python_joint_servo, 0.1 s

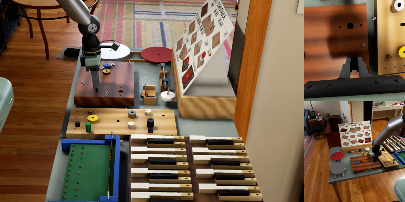R joints -57 33 -26 118 13 31 24, 428 237 838, 10 -8 -99, -1 -100 8, 17. Torso joints 484. Base. Camera 544 -1274 1673, 5 86 -51, 100 -3 5
arm.servo_j([-0.988, 0.570, -0.455, 2.058, 0.220, 0.534, 0.415])
arm.gripper.move(0.017)
torso.move(0.484)
base.move(0.000, 0.000, 0.000)

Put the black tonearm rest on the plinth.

arm.servo_j([-0.986, 0.574, -0.451, 2.058, 0.223, 0.530, 0.414])
arm.gripper.move(0.000)
